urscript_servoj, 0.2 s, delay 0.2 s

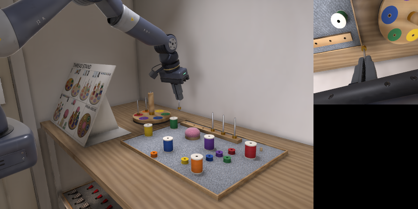R joints 5 66 48 1 47 -3, 742 -59 116, 31 -2 -95, 4 100 0, 4. Torso joints 589. Base. Camera -19 -650 333, 70 67 -25, 68 -73 -5
servoj([0.0904, 1.1589, 0.8454, 0.0152, 0.8220, -0.0585])
rq_move(246)
set_torso([0.589])
set_base([0.000, 0.000, 0.0000])

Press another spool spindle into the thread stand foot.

servoj([-0.0286, 1.2204, 0.7230, 0.0143, 0.8836, -0.0400])
rq_move(255)
set_base([0.000, 0.000, 0.0001])
